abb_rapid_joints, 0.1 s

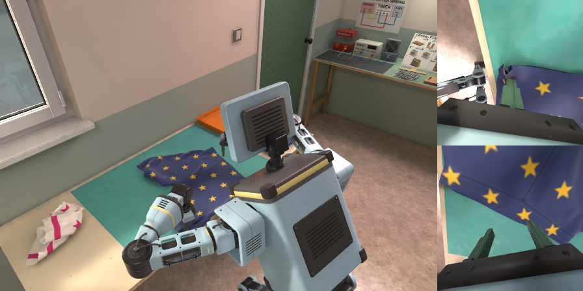R joints 132 26 -91 83 -83 93 -71, 582 -130 77, 0 0 -100, 79 62 0, 70. L joints 117 77 -81 140 90 -92 -36, 352 307 21, 0 0 -100, 99 -17 0, 0. Torso joints 290. Base. Camera -448 698 1091, 66 -48 -58, -60 -80 -2
T_ROB_R: MoveAbsJ [132.2,26.1,-91.4,83.4,-83.3,92.9,-70.8], vmax, fine, tool0;
T_ROB_R: g_MoveTo 69.7;
T_ROB_L: MoveAbsJ [116.8,76.6,-80.9,140.3,90.2,-92.3,-36.0], vmax, fine, tool0;
T_ROB_L: g_MoveTo 0.0;
Set_torso [290.5];
Set_base [0.0,0.0,0.0];

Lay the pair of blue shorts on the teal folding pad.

T_ROB_L: MoveAbsJ [116.2,79.6,-80.8,141.9,90.1,-91.9,-37.3], vmax, fine, tool0;
Set_base [0.3,0.0,0.0];
